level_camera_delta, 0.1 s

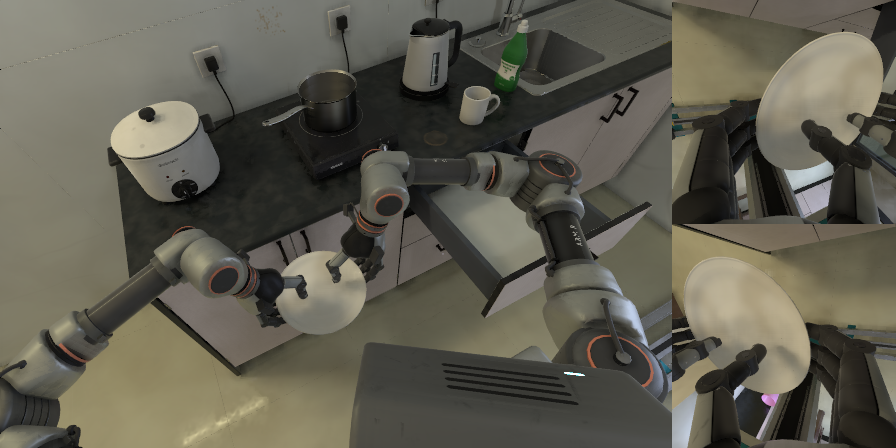R -35 682 385, -34 93 -16, 83 37 41, 41, tips 0 -30 145, 23 29 147, 0 28 147, -23 28 147. L -161 682 323, 34 93 17, 83 -38 41, 41, tips 0 30 145, 23 -28 146, 0 -29 147, -23 -28 147. Base. Camera 1605, -7 79 61, 100 9 0

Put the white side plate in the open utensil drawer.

R500499500500500500496t500500500i500500500m500497499r500500500 L500499500500500500496t500500500i500500500m500504499r500500500 B500493500
